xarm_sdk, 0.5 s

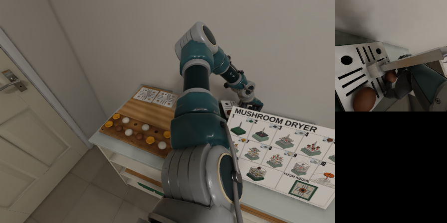R -138 -702 91, -17 17 -97, -67 -74 -1, 22, tips 17 21 106, 17 72 108, 6 44 66, -10 42 58, -21 40 53. Base. Head -68 45. Camera 80 -83 613, 27 -65 -71, -93 -37 0
arm.set_servo_cartesian([-137.8, -702.3, 90.9, -179.5, 13.9, -42.1])
arm.set_gripper_position(193)
arm.move_thumb(16.7, 21.4, 106.5)
arm.move_index(16.6, 72.1, 107.7)
arm.move_middle(6.2, 44.1, 65.9)
arm.move_ring(-9.7, 41.8, 58.0)
arm.move_little(-21.4, 40.4, 52.8)
base.move(0.0, 0.0, 0.0)
head.move(-68.0, 45.0)

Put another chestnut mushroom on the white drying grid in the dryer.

arm.set_servo_cartesian([-138.5, -700.0, 91.1, -179.6, 13.9, -42.2])
arm.set_gripper_position(165)
arm.move_thumb(16.7, 22.9, 106.0)
arm.move_index(17.1, 70.1, 107.2)
arm.move_middle(6.2, 43.9, 65.1)
arm.move_ring(-9.7, 41.8, 59.0)
arm.move_little(-21.1, 40.5, 52.9)
base.move(-0.1, 0.0, 0.0)
